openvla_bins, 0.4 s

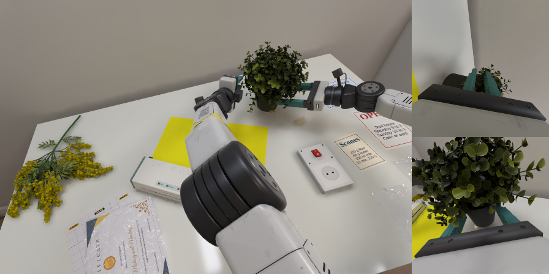R 294 -162 828, -81 -15 57, 48 -71 51, 80. L 119 -200 802, 40 -50 76, 2 -83 -56, 23. Camera 678, -10 -63 -77

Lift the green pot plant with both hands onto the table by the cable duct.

143 128 151 128 128 129 185 144 127 152 128 128 128 0
